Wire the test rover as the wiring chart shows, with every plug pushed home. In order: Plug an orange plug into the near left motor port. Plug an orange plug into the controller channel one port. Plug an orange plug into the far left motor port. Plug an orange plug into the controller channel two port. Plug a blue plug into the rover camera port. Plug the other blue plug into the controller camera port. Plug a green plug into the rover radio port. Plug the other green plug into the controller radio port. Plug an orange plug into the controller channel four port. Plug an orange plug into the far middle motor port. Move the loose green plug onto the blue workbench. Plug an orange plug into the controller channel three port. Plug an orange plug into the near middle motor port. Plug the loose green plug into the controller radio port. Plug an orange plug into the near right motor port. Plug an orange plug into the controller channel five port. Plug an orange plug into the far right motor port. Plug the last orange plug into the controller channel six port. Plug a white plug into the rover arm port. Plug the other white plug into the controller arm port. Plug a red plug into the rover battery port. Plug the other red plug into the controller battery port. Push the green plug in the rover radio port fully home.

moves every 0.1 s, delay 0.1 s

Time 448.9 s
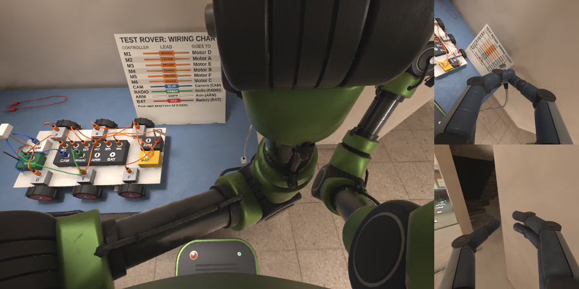C560 R664584370578509562437502578021t500481645i512518646m488518647e579639295 L506537330473555579563448557000t500510644i512505641m488485647e522599280 E499560

L520547498492512490500
L518543498492511490500
L516545499492511491500
L513550501490511493500t500484493i500503499m500523490
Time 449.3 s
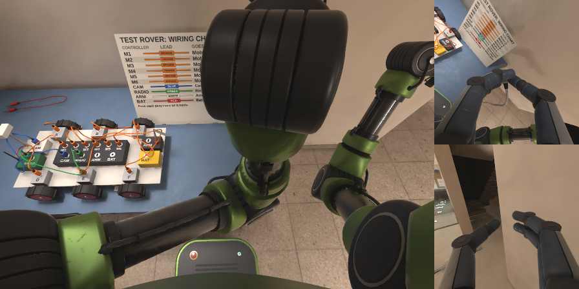C560 R664584370578509562437502578021t500481645i512518646m488518647e580639294 L514555330492565575565446554000t500510644i512505641m488485647e513614281 E499560

L508561504487511496500t500488495i500501500m500520491
L503571508483510499500t500490496i500499500m500518492
L491577513481508501500t500488495m500519492
L479578517480506501500t500485493i500502498m500521490
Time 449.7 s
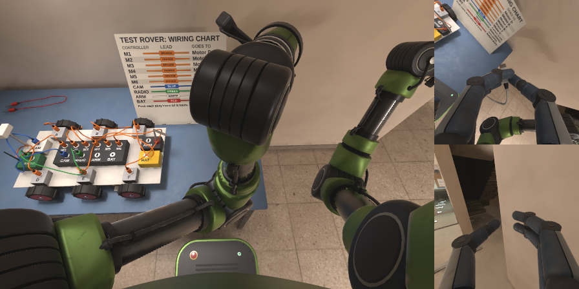C560 R664584370578509562437502578021t500481645i512518646m488518647e579639295 L517577332501577564570453554000t500511645i512503642m488485647e498628283 E499560

L465575521479504500500t500483492i500505498m500523490
L453571523479503499500t500481490i500507496m500525488
L443565523479502497500t500478489i500508496m500527487
L434560521480500495500
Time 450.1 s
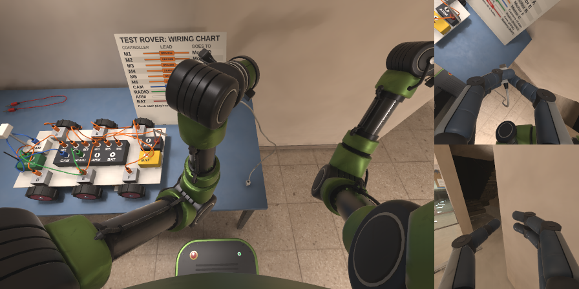C560 R664584370578509562437502578021t500481645i512518646m488518647e580639294 L507598338503588548572465560000t500510644i512505641m488485647e482637285 E499560

L428554518481499494500t500479489
L423549516482497493500t500481491i500505497m500526488
L422544516483496492500t500487495i500501500m500521491
L422540518484495491500t500488495
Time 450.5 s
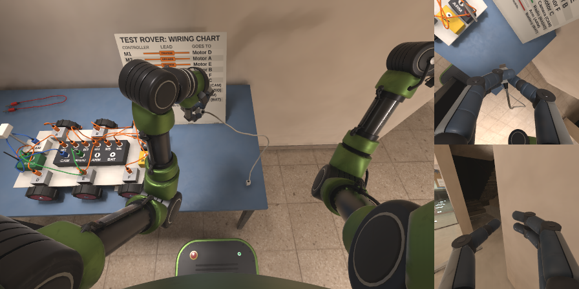C560 R664584370578508562437502578021t500481645i512518646m488518647e580639294 L484616345508596528569474567000t500510644i512505641m488485647e459646285 E499560

L424539521483494489500t500485493i500503499m500523490
L425539523483493487500t500482491i500505497m500524489
L426540524483492484500t500484493i500503498m500523490
L425542523484491482500t500490496i500499500m500519492
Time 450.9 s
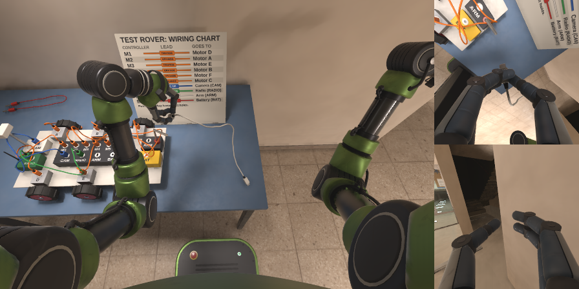C560 R664584370578508562437502578021t500481645i512518646m488518647e580639294 L460629351519598510562480576000t500510645i512505641m488485647e443648282 E499560

L425544522486489481500t500493497i500497501m500517493
L427546521487488480500
L435554518488487480500t500491496i500499500
L447562515488488479500t500487494i500502499m500519491
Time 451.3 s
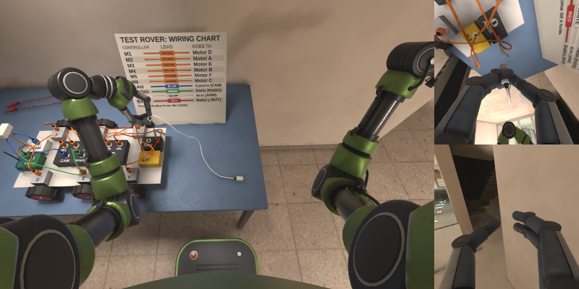C560 R664584370578508562437502578021t500481645i512518646m488518647e580639294 L435646360543590496546482587000t500511645i512503642m488485647e429648280 E499560

L464566510490491481500t500485493i500504498m500521490
L479563506492494483500t500483492i500505498m500523489
L491553503495497488500t500481490i500507497m500525488
L497541500498499492500t500476486i500508496m500524490
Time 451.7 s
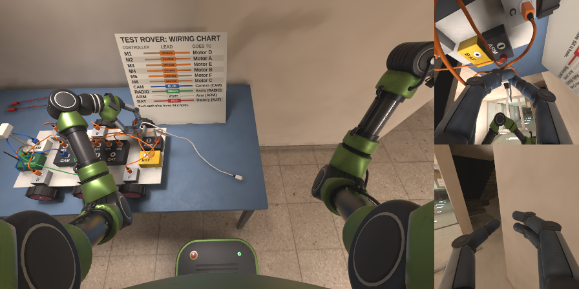C560 R664584370578508562437502578021t500481645i512518646m488518647e581639294 L426666363561579491535483592000t500510645i512505641m488485647e425648278 E499560

L500528499500501496500
L501518498t500481490i500503498m500520492
L500510498t500488495i500499501m500516494
L500505499t500491497i500497502m500514495
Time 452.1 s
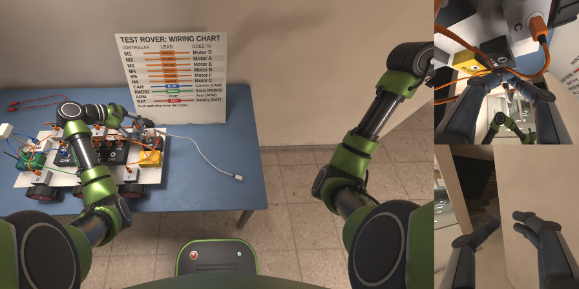C560 R664584370578508562437502578021t500481645i512518646m488518647e580639294 L426673362564577490535482592000t500509643i512505641m488483648e425649277 E499560

hold
Lt500490496m500515495
hold
hold
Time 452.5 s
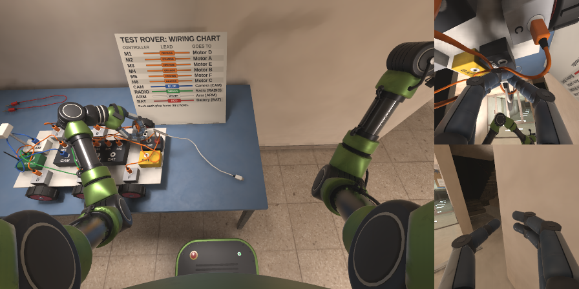C560 R664584370578508562437502578021t500481645i512518646m488518647e580639294 L426674363563577491535482592000t500509644i512503642m488483648e425649277 E499560

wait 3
L501499499
hold
hold
L501499499
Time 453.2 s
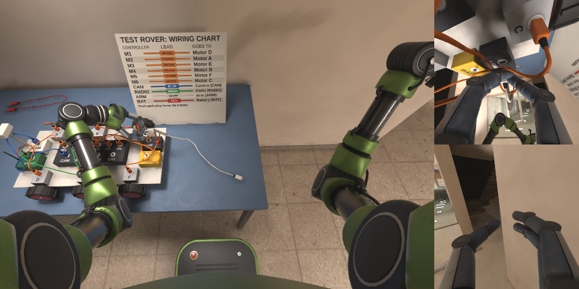C560 R664584370578508562437502578021t500481645i512518646m488518647e580639294 L426674363563577491535482592000t500509644i512503642m488483648e425649277 E499560

hold
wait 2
L499500499499501494500
L499501499498502489500
L499501499497503484500
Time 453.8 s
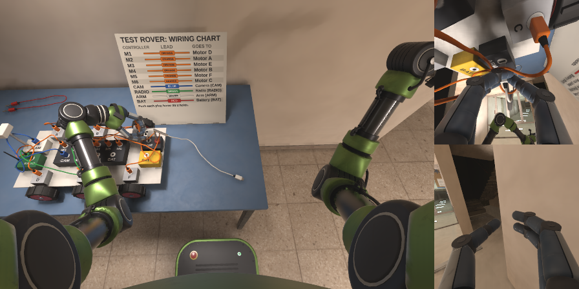C560 R664584370578508562437502578021t500481645i512518646m488518647e580639294 L427674363564576490535482592000t500509644i512503642m488483648e425649277 E499560

L499502499496503484500
L499501499497502488500
hold
hold
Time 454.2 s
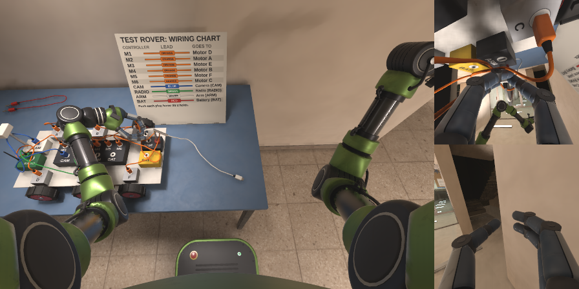C560 R664584370578508562437502578021t500481645i512518646m488518647e580639294 L427674362575564485535480592000t500509644i512503642m488483648e422647280 E499560

hold
hold
hold
L500503499501499500500
L500505499501498500500
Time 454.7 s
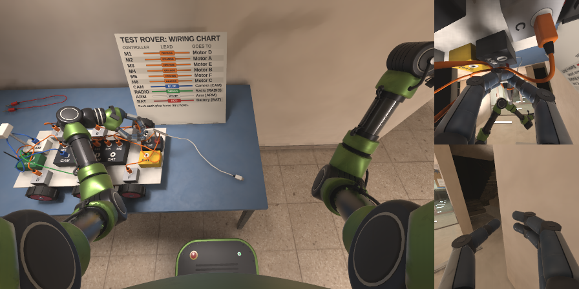C560 R664584370578508562437502578021t500481645i512518646m488518647e580639294 L427674362577563485534480592000t500509644i512503642m488483648e422647280 E499560

L500507499
L499506499
L500507499
L500507498
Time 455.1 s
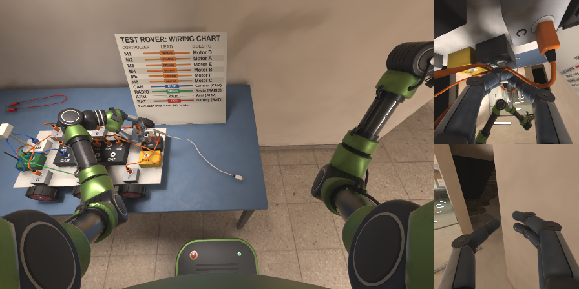C560 R664584370578508562437502578021t500481645i512518646m488518647e580639294 L427677362577563487533479592000t500509644i512503642m488483648e422647279 E499560

L501508498
L501509498t500488495i500501500m500517494
L501509498t500486493i500503499m500519493
L501509498t500483492i500504498m500521492
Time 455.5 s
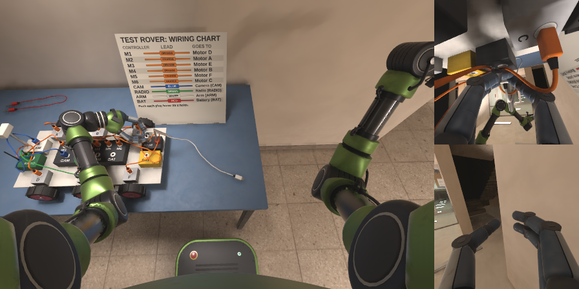C560 R664584370578508562437502578021t500481645i512518646m488518647e580639295 L427679363577563487533479592000t500509644i512504642m488484648e422647280 E499560

Lt500481490i500506497m500523491
Lt500479488i500507496m500525489
Lt500477486i500509495m500527488
L501504498
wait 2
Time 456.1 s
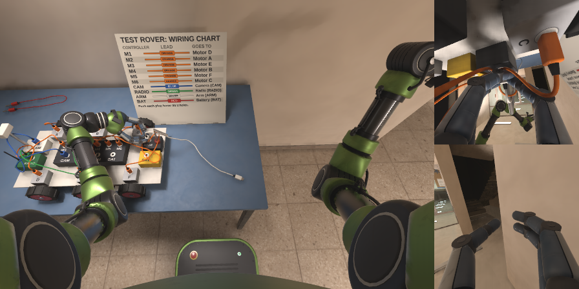C560 R664584370578508562437502578021t500481645i512518646m488518647e580639295 L427679363577563487533479592000t500508643i512505641m488483648e422647280 E499560

L501500498
L501497498t500478487i500507495m500526488
L501496498t500485492i500500499m500520491
Lt500501499i500486504m500507496
Lt500512502i500478505m500498498
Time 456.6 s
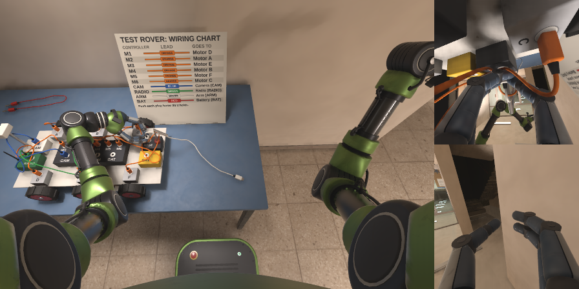C560 R664584370578508562437502578021t500481645i512518646m488518647e581639294 L427679362577563487533479592000t500509644i512503641m488483648e422647279 E499560

Lt500513502i500476505m500497498
Lt500513502i500474506m500497499
Lt500505501i500477505
Li500484502m500499500
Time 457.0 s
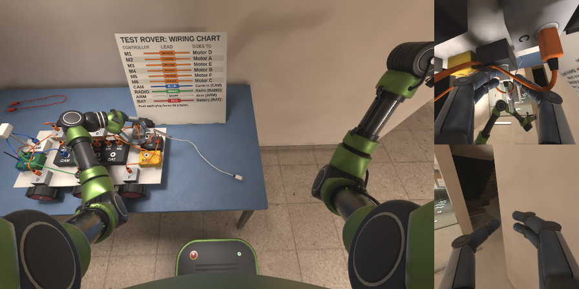C560 R664584370578508562437502578021t500481645i512518646m488518647e580639294 L427678362577563487533479592026t500522646i512479647m488480646e422647279 E499560

R498500500 L499500499t500499500i500489501
R487502500498499500500 L498497499i500493501
R473506501495498499500 L495492499i500496501
R453512503491496498500 L491484500i500498501
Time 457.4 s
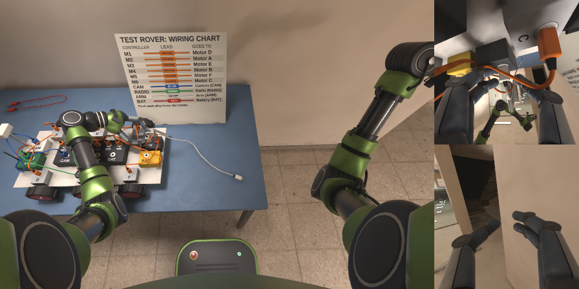C560 R661584370577510563437503577021t500481645i512518646m488518647e579640294 L426678362577563487533479592029t500522646i512471647m488480646e422647279 E499560

R438518505487494497500 L486475501i500502500
R427524504483492496500 L479461501i500504500
R422528503478490495500 L474448501501499500500i500507499
R422531499474488494500 L468438500505497504500i500507499
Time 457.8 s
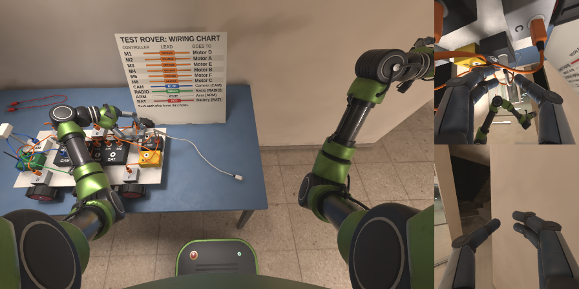C560 R640592372573518566431519570021t500481645i512518646m488518647e568645289 L421667363577563487533479592027t500521646i512474648m488480646e419645281 E499560

R424533496470486494500 L463433498510494508500
R428535492467484493500 L458435495516491514500
R432536489465483493500 L454439493521488519500i500502500
R436537487464483492500 L453445491525486522500
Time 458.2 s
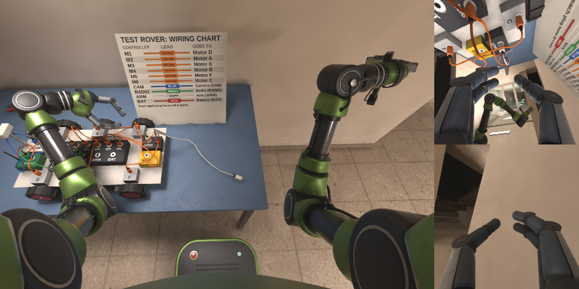C560 R616603371564537568424545547021t500481645i512518646m488518647e559650280 L408647363568573504528469591025t500521646i512479647m488479646e414644281 E499560

R440537487464483492500t500496500i500505500m500504500 L452448490526485523500
R443537486463483492500t500487500i500513500m500512500 L450448490525486522500
R446536485463483493500t500486500i500514500m500514500 L448447491523487520500
R448537484463483493500i500511500 L447448491519489517500
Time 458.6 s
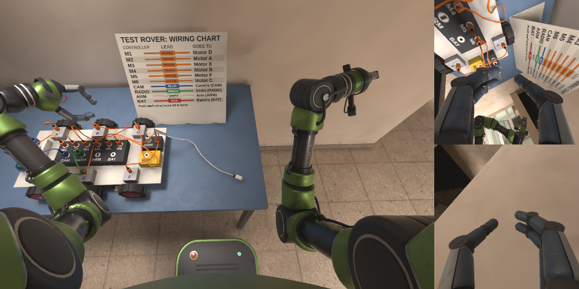C560 R598614368557555561423562515034t500474646i512525647m488525647e555653274 L393632361549581532524453585025t500521646i512480647m488479646e412644278 E499560

R449539483463483493500 L449451492515491513500
R449540481463483493500 L455459492510494509500
R449540480463483493500 L464468494506497505500
R449541479463483493500 L478480496503499503500
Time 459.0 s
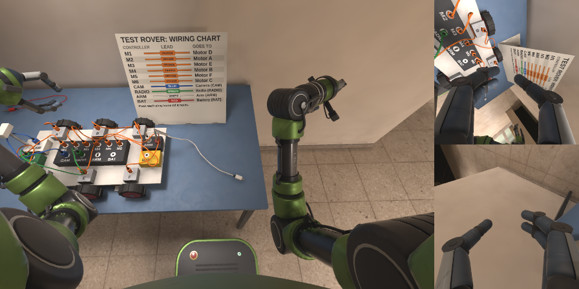C560 R581627362552573544430566474050t500466645i512533647m488533647e551654268 L377617359533581549524443578025t500521646i512480647m488479646e404641277 E499560

R448543479463483493500
R448546477463483493500
R448548475463483493500
R448550473463483493500 L501499498
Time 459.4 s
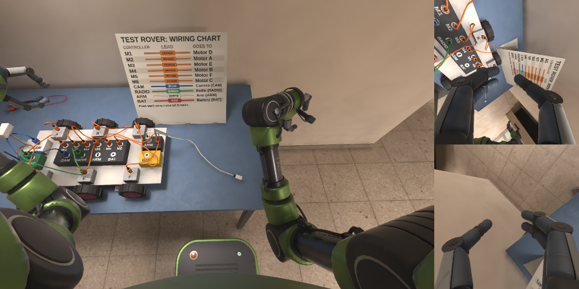C560 R564641355553582522443553437050t500466645i512533647m488533647e548655265 L373614359531580551524442577025t500521646i512480647m488479646e400638278 E499560

R448551473463483493500 L501499498
R448553473463483493500
R447554473463483493500
R447556473464483494500
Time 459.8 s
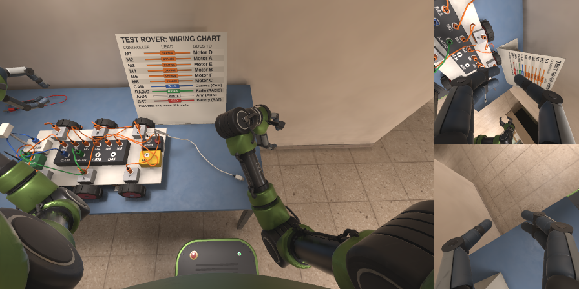C560 R545660345559580495464521409050t500466645i512533647m488533647e545655263 L373614359531580551524442577025t500521646i512480647m488479646e400638278 E499560

R447558473464484494500
R449560472466485494500
R452561473468486494500
R461555477475489496500
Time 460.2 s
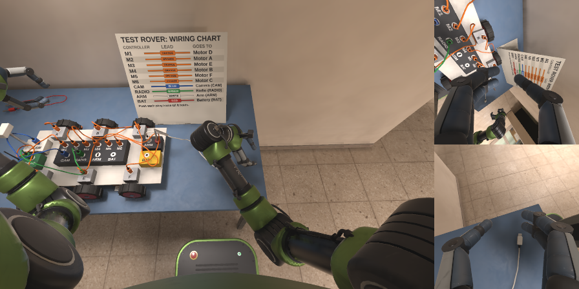C560 R528679336568569477481486403050t500466645i512533647m488533647e540654265 L373614359531580551524442577025t500521646i512480647m488479646e400638278 E499560

R471547482483493498500
R482534489
R491523494
R497513497
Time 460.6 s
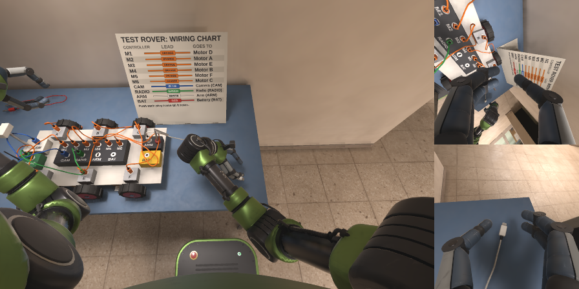C560 R521692332571564471486471405050t500466645i512533647m488533647e536653267 L373614359531580551524442577025t500521646i512480647m488479646e400639278 E499560

R499507499
hold
hold
R501499499500499500500
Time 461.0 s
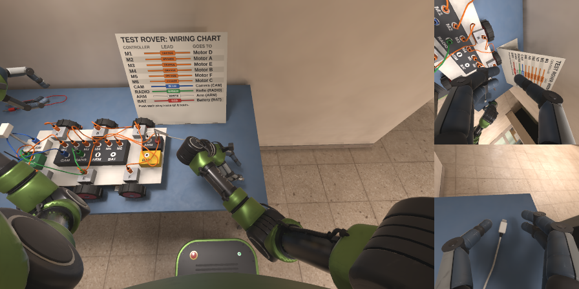C560 R520694332571564471487471405050t500466645i512533647m488533647e536653267 L373614359531580551524442577025t500521646i512480647m488479646e400639278 E499560

R501499499
hold
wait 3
R503500500 L502499499
R504501500 L503499499
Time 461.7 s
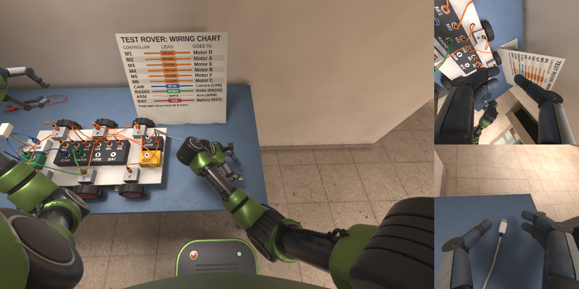C560 R520694332571564471487471405050t500466645i512533647m488533647e536653267 L373614359531580551524442577025t500521646i512480647m488479646e400639278 E499560

hold
hold
hold
hold
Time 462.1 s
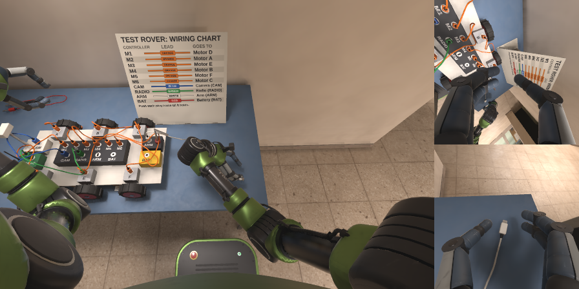C560 R521694332571564471487471405050t500466645i512533647m488533647e536653266 L373614359531580551524442577025t500521646i512480647m488479646e400639278 E499560

R501506499500501500500t500508500i500492500m500491500
R500513499t500503500i500498500m500498500
R500521499500502500500t500511497i500491498m500491498
R500525498t500505500i500495500m500494500
R500525499m500495500
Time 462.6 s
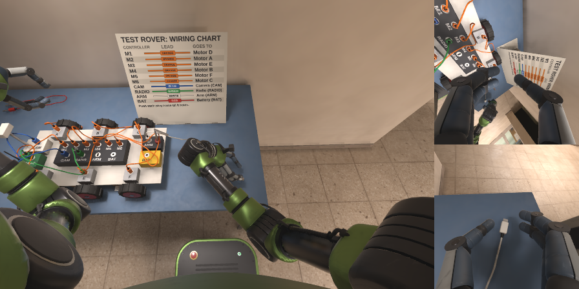C560 R520699332571564470486471405036t500474644i512527646m488527646e536653267 L373614359531580551524442577025t500521646i512480647m488479646e400639278 E499560

R500523499500501501500t500502501i500497501m500496500
R500518500t500501500i500499500m500499500 L501498499
R501513499t500512496i500491497m500490497
R501508499t500502500i500497500m500499500
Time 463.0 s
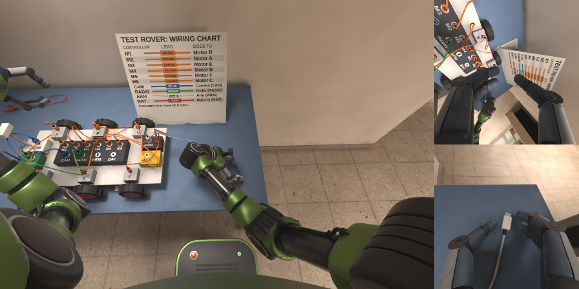C560 R520705332571564469485471405030t500476645i512524646m488522646e535652268 L373614359531580551524442577025t500521646i512480647m488479646e401639278 E499560

R501505499t500506499i500495499m500495499
Rt500496502i500502501m500503501
Ri500502501
Rt500496501i500502501m500503501
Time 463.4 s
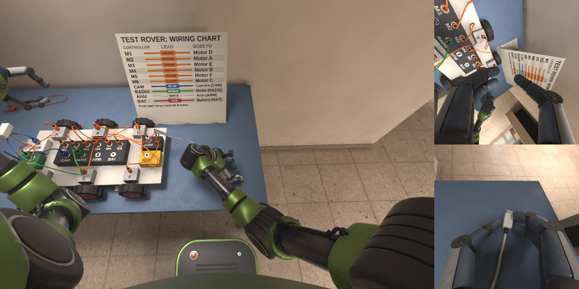C560 R520708332570564469485471406021t500481644i512520646m488519646e535652268 L373614359531580551524442577025t500521646i512480647m488479646e400639278 E499560

Rt500502501i500497501m500497501
hold
Rt500503501i500495500m500495500
Rt500504501i500495500m500495500
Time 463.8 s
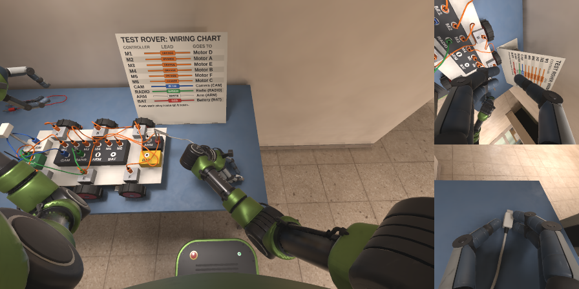C560 R520708332570564469485471405018t500483645i512518647m488518647e535652268 L373614359531580551524442577025t500521646i512480647m488479646e400639278 E499560

Rt500504500i500495500m500495500
Rt500505500i500495500m500495500
Rt500500499i500495500m500500499
Rt500499500i500495500m500500499
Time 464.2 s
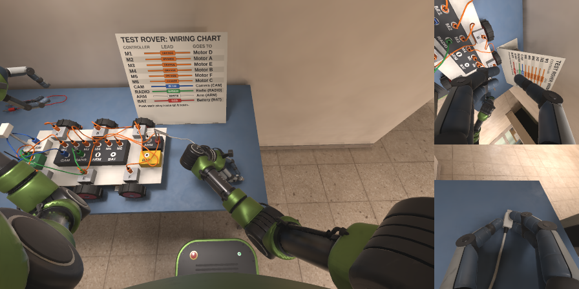C560 R520708332570564469485471405011t500486646i512513647m488515647e535652268 L373614359531580551524442577025t500521646i512480647m488479646e400639278 E499560

Ri500495500
Ri500494500
Rt500501500i500499500
Rt500511495i500493496m500492497
